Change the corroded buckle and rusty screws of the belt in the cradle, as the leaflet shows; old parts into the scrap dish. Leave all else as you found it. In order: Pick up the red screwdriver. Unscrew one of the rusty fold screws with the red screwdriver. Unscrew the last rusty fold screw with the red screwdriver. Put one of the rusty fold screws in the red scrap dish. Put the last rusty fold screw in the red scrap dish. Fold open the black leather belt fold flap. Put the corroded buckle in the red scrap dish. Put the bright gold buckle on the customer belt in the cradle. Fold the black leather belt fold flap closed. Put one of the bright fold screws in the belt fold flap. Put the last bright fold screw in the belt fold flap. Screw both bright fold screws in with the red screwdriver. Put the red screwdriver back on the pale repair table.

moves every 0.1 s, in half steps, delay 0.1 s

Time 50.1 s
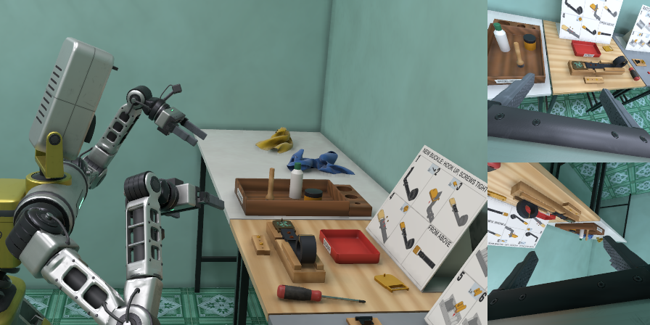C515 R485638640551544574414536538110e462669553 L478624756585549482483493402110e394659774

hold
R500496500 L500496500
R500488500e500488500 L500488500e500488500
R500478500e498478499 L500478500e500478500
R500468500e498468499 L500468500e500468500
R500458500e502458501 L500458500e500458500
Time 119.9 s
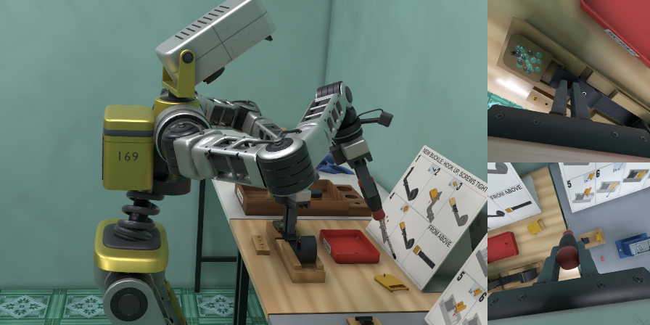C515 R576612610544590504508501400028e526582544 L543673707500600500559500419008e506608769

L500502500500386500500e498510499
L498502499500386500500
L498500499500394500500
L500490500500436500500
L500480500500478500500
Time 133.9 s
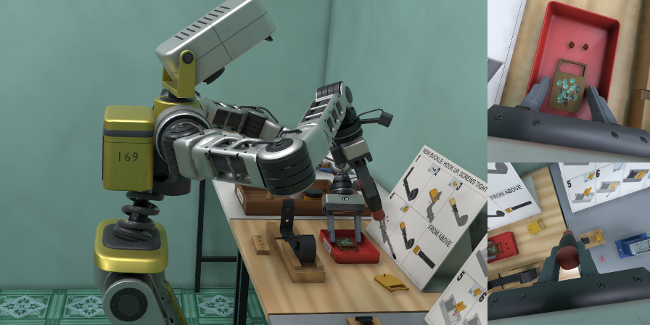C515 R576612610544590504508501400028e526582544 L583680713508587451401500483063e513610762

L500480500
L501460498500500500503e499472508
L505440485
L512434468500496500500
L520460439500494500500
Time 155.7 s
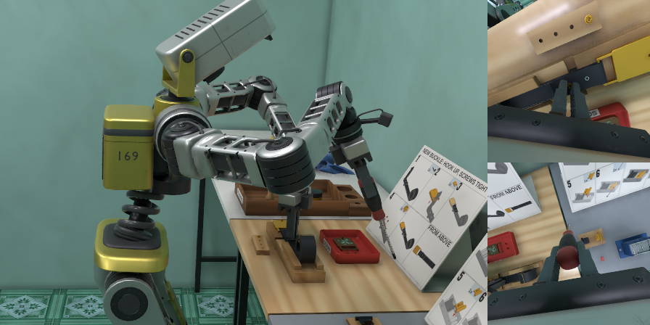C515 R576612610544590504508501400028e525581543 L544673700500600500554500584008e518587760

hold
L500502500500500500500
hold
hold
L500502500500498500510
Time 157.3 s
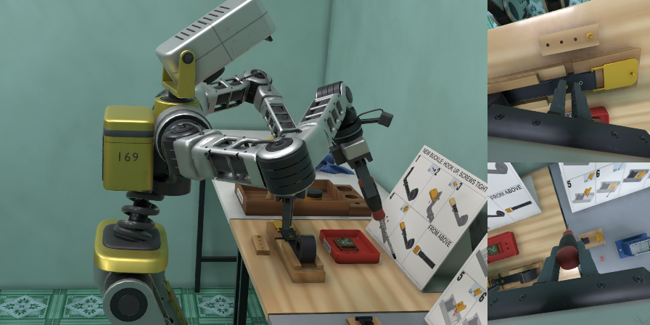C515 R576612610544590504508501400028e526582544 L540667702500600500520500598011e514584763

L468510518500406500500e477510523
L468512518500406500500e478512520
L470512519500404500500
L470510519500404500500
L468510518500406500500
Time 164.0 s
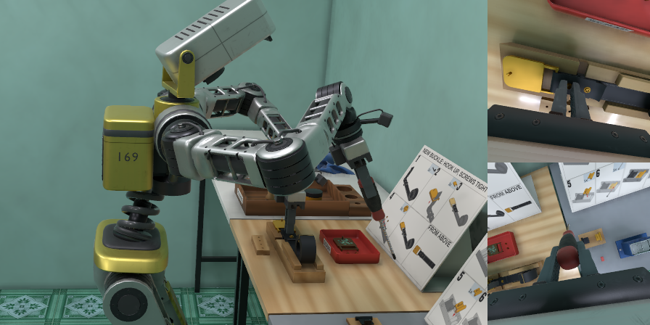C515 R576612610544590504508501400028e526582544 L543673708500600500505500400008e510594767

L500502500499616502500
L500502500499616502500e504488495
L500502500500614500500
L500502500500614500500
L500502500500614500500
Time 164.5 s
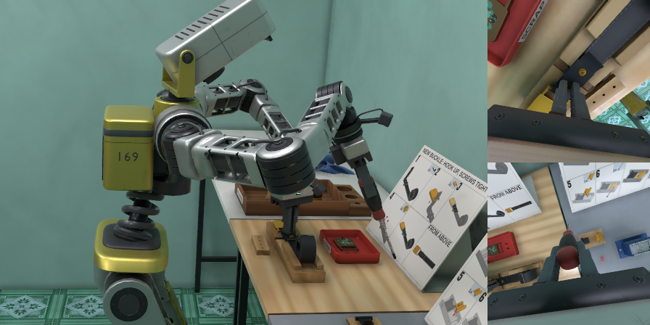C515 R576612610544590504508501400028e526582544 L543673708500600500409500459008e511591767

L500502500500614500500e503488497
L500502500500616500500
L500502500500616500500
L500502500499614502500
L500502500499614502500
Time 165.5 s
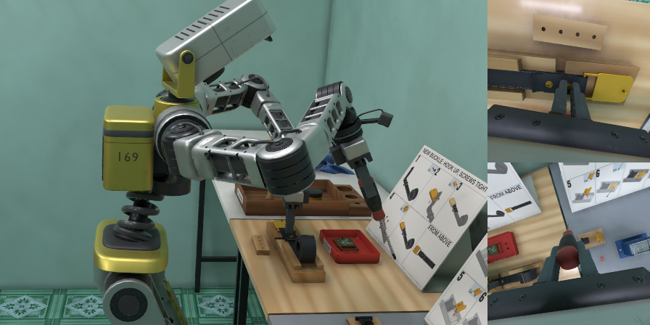C515 R576612610544590504508501400028e526582544 L543673708500600500508500600008e512588766

L500502500500566500500
hold
L500502500500504500500
hold
hold
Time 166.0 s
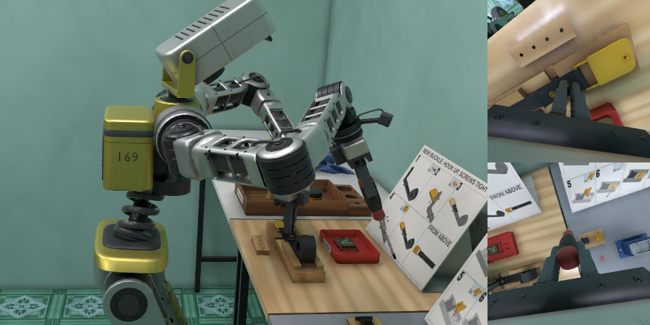C515 R576612610544590504508501400028e526582544 L543673708500600500556500583008e512586765

L500502500500498500510
hold
hold
hold
L501498503500498500504
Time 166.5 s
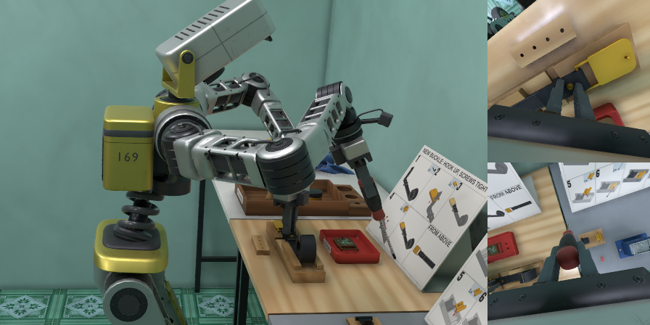C515 R576612610544590504508501400028e526582544 L543673707500600500556500583017e512586765

L501482503500496500500
R499500504 L502466505496488499500
R490498522499494504500 L498472506487468500500
R482496544496488505500 L497490509480448501500
R474492571493484508500 L498500512477438504500
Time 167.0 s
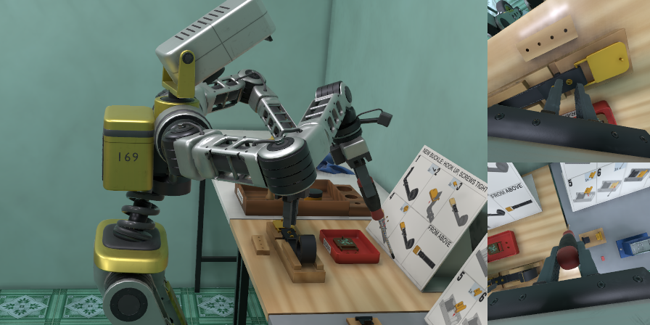C515 R574612614542591505511500401028e529581547 L543668708501600494541506591021e506586770

R467492590490478509500 L498502510475436506500
R462492599490476509500 L498500510474436508500e453512530
R461492601491474512500 L498500512474436512500e454512526
R461490601493474512500e544470590 L498500512474436514500e455514524
R461490603494474511500e537470592 L498500512473438516500e456514522
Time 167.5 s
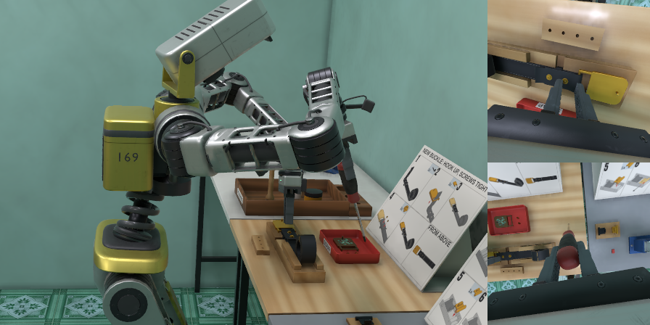C515 R565610639532595505532494406028e543573569 L542668712503596471481529594021e494590778

R459490602494474511500 L498500512472440519500e460512515
R459492600494474511500 L498500512473440522500
R461494601494472511500 L498500512471442526500
R463500602493468512500 L498498512471444528500
R466512600493460512500 L498500512472446530500
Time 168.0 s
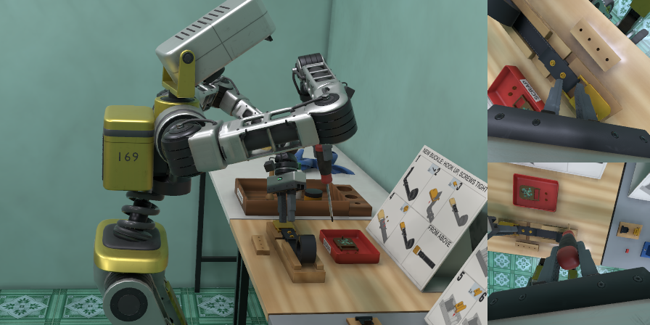C515 R555608664521598505553492416028e549569591 L542668714507587452432539562021e485593782

R469526597491452514500 L500498513471446532500
R473544592491442514500 L498498512471448534500
R477554587491438514500 L498498512470450536500
R482556574493442514500 L498498512469454538500
R486554561494452511500 L498500510472458537500
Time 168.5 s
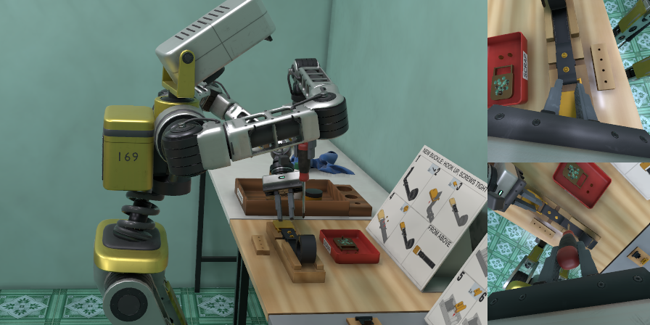C515 R546618693504600501590497456028e549576623 L541667718511572432402518504021e476596784

R490548539498470506500 L499512508480470527500
R494538517 L501524504488486515500
R499520504 L500524500
R500506500500500500500 L500518500499498502500
L500510500
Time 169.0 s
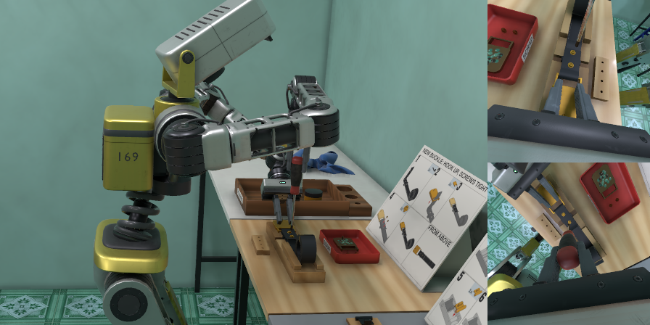C515 R544628700500600500596500473028e548581628 L541671720512564424401500484021e476599784

hold
hold
R504510501500540500500
R506520500500574500500
R506522500500556500500
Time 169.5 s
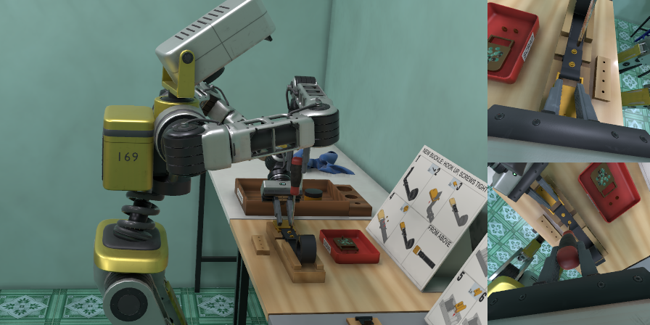C515 R544629700500600500592500462028e548581628 L541672720513564424401500483021e477599784

R502518501500528500500
R500510500500550500500
R500506500500590500500
R502506501501610503500 L497506501
R502506501501614503500
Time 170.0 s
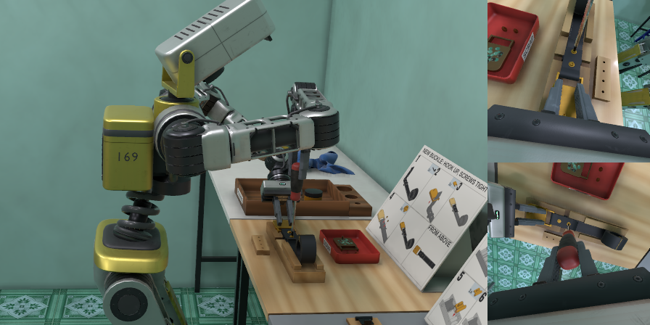C515 R545632700500600500555500416028e548582628 L541672720513564424401500483021e477599784

R499506502500616500500
R499506502500616500500e498488499
R502508501502614501500
R502508501502614501500
R502508501502616501500
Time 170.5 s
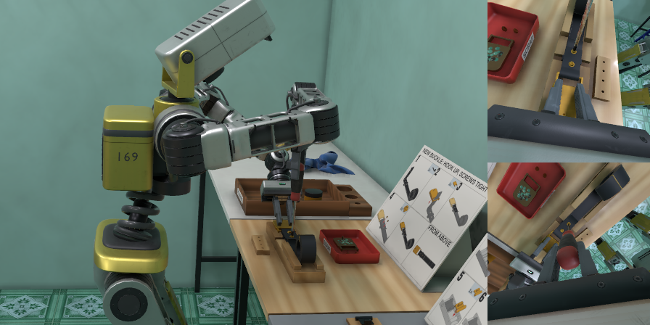C515 R545632700500600500451500413028e547579628 L541672720513564424401500483021e477599784

R501508503500616500500
R501508503500614500500
R502508501500614500500
R502508501500614500500
R502508501500616500500e496482501
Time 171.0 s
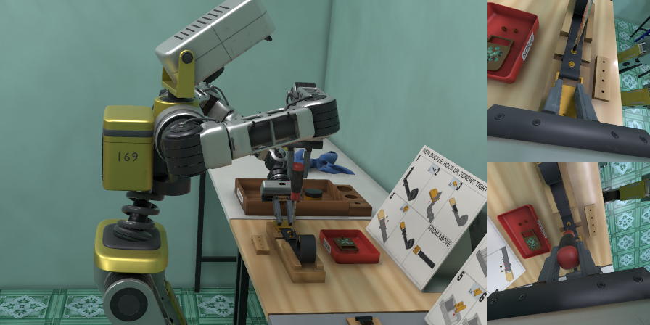C515 R545632700500600500400500503028e547576628 L541672720513564424401500483021e477599784

R500508500500616500500
R500508500501614498500
R500508500500614500500
R502508501500616500500
R502508501498616499500
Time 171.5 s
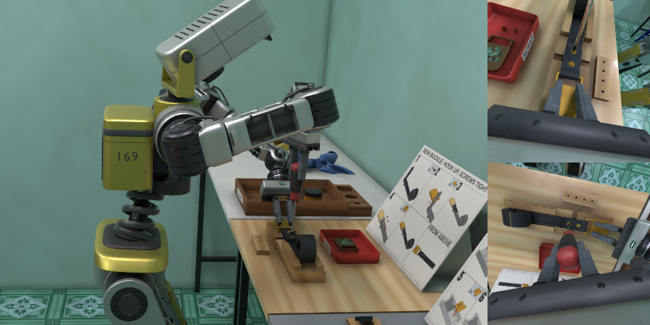C515 R545632700500600500457500590028e545571628 L541672720513564424401500483021e477599784

R502508501498614499500
R502508501500614500500
R500508500500614500500
R500508500500614500500
R500508500500608500500
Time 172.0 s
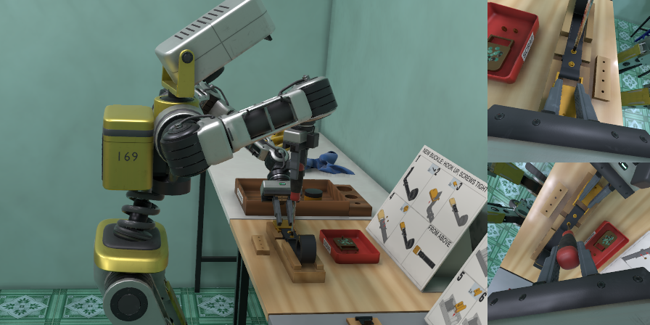C515 R545632700500600500560500580028e543566629 L541672720513564424401500483021e477599784

R502508501499568502500
hold
R500508500
R500508500500500500500
hold
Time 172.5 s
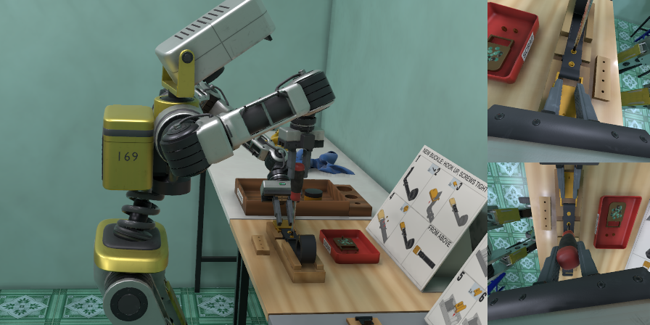C515 R545632700500600500592500540028e542564629 L541672720513564424401500483021e477599784

R500506500
R500498500
R500488500500490500500
R500488500500450500500
R500494500500408500500
R502500501500390500500
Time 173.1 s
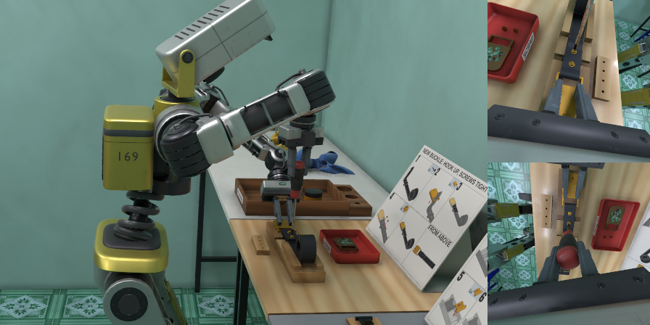C515 R545630700500600500584500554028e542564629 L541672720513564424401500483021e477599784

R502500501501386498500
R500500500501386498500
R499500502500386500500
R500502500500386500500
R500502500501384498500
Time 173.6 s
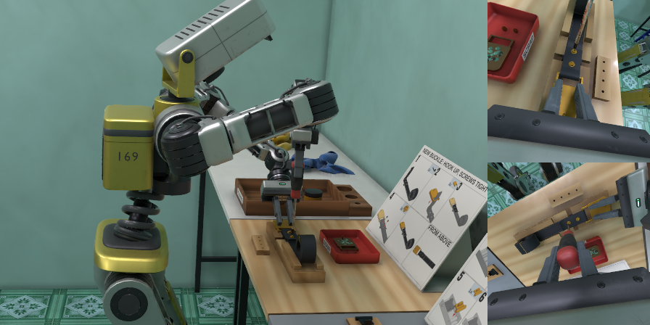C515 R545630700500600500493500600028e545569628 L541672720513564424401500483021e477599784

R500500500501384498500
R502500501500386500500
R502500501500386500500
R499500502500386500500
R499502502500384500500
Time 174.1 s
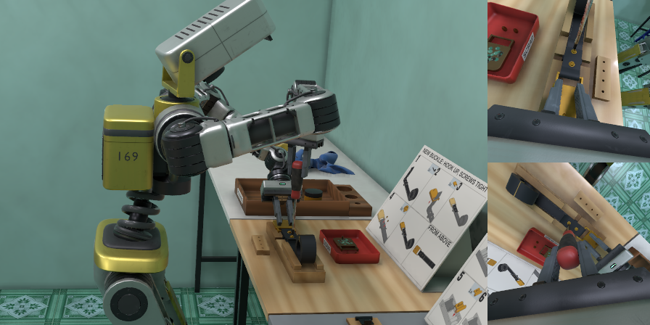C515 R545630700500600500408500540028e547574628 L541672720513564424401500483021e477599784

R500502500500384500500
R500500500501386498500
R500500500501386498500
R502500501500386500500
R500500500500384500500
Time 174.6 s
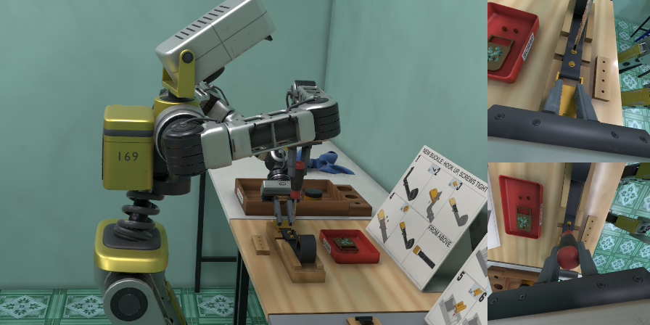C515 R545630700501600501423501437028e547578628 L541672720513564424401500483021e477599784

R500502500500384500500
R500500500498386499500
R500500500500386500500
R500502500500392500500
R502510501500432500500
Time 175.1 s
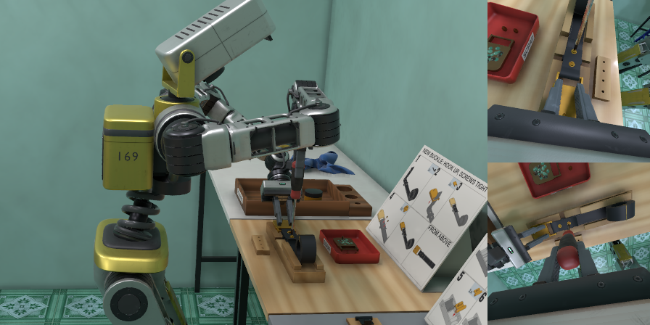C515 R545631700499600500521501402028e548581628 L541672720513564424401500483021e477599784

R501514503500484500500
R500510500500546500500
R500508500500592500500
R500508500500612500500
R499508502500618500500
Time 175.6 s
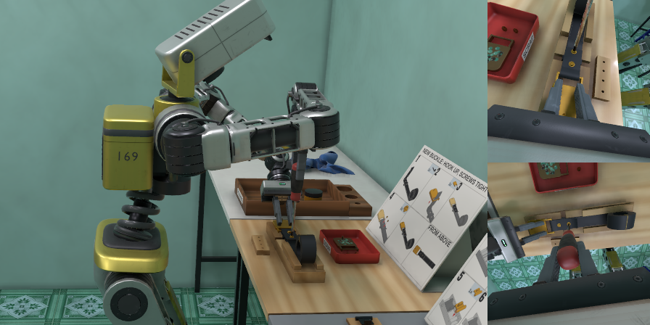C515 R545632700500600500516500401028e548582628 L541672720513564424401500483021e477599784

R502508501500618500500e498488499
R502508501500616500500e498488499
R502508501500618500500e499490497
R502508501500618500500e498490499
R502508501500618500500
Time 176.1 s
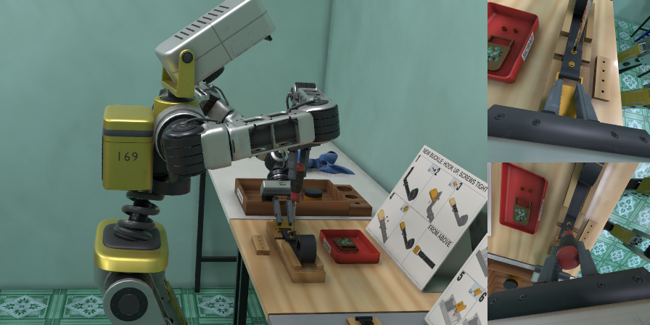C515 R545632700500600500420500441028e547579628 L541672720513564424401500483021e477599784

R502508501500616500500
R502508501500616500500
R500508500501618498500
R500508500501618498500
R502508501500618500500
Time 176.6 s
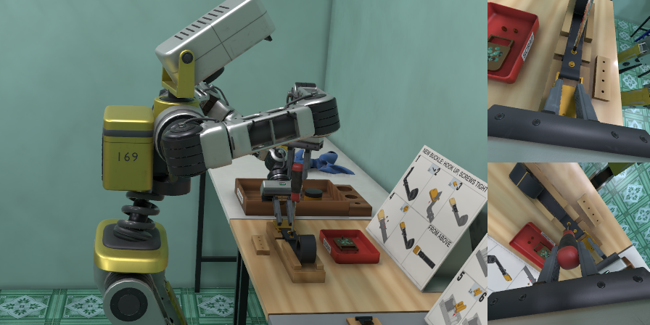C515 R545632700500600500410500544028e547575628 L541672720513564424401500483021e477599784

R504508501500618500500
R502508501500616500500
R502508501498616499500
R502508501498618499500
R500508500498618499500
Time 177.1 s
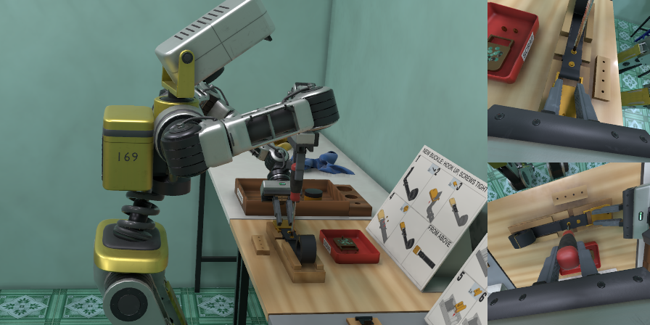C515 R545632700500600500498500600028e545571628 L541672720513564424401500483021e477599784

R500508500500618500500
R500508500500616500500
R500508500500608500500
R500508500498570499500
hold
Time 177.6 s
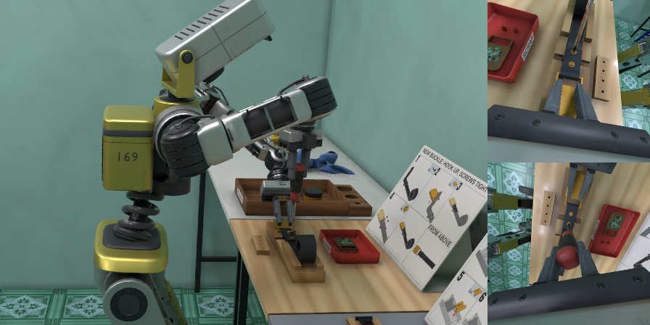C515 R545632700500600500587500550028e543566629 L541672720513564424401500483021e477599784

hold
hold
R503498499
R502490501500494500500
R502488501500454500500
R500494500500408500500
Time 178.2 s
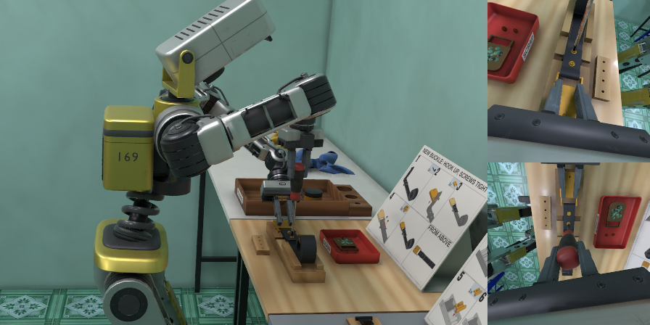C515 R545631700500600499591500542028e543565629 L541672720513564424401500483021e476599784

R500500500500388500500
R500502500500386500500
R500500500500386500500
R500500500500386500500
R502500501501386498500
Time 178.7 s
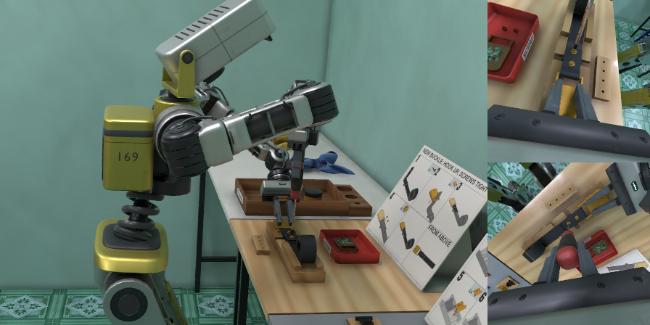C515 R545630700500600499504501600028e545571628 L541672720513564424401500483021e476599784

R501500503501384498500
R500502500500384500500
R500502500500386500500
R500500500500386500500
R500500500500384500500
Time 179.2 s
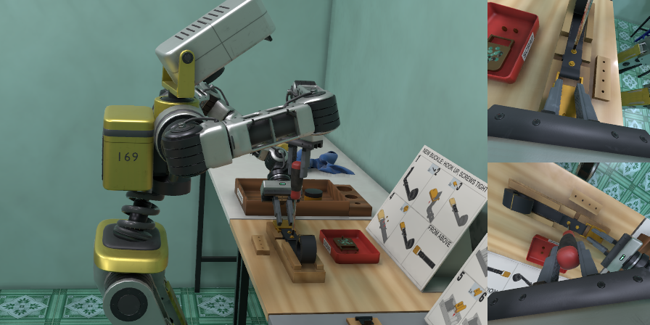C515 R545631700501600500419501559028e547575628 L541672720513564424401500483021e476599784

R502500501500384500500
R500500500500386500500
R500502500500386500500
R502502501500386500500
R501500503500386500500
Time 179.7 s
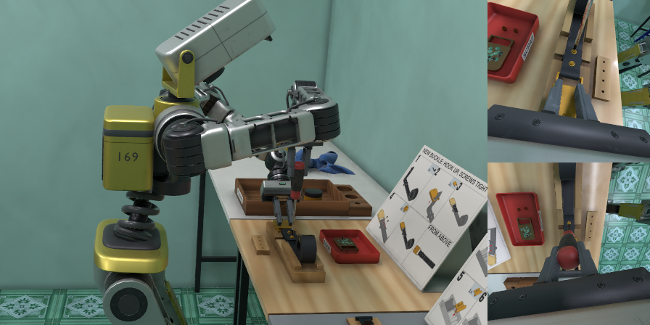C515 R545631700500600500411500455028e547579628 L541672720513564424401500483021e476599784

R499500502500384500500
R500500500501384498500
R500500500500386500500
R500500500500386500500
R500502500500392500500
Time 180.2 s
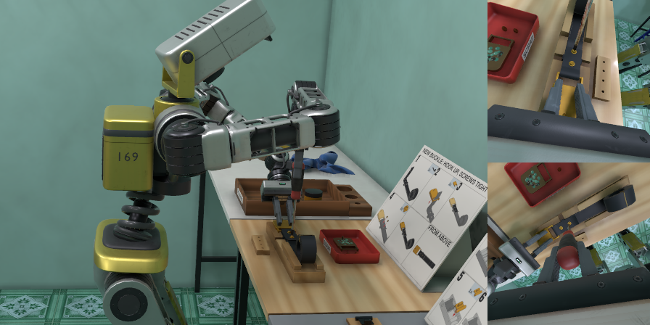C515 R545631700500600500499500400028e548581628 L541672720513564424401500483021e476599784

R500508500500432500500
R500514500500484500500
R500512500500546500500
R499510502500592500500
R501508503500612500500
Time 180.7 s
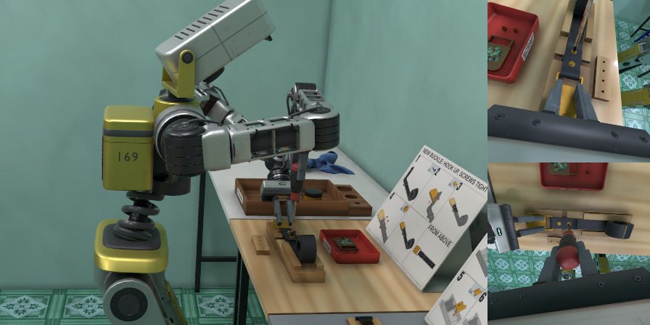C515 R545632700500600500535500406028e548583628 L541672720513564424401500483021e477599784

R501508503500616500500
R502508501502618501500
R502508501502618501500e499486496
R502508501502618501500e499488496
R501508503500618500500e499492497
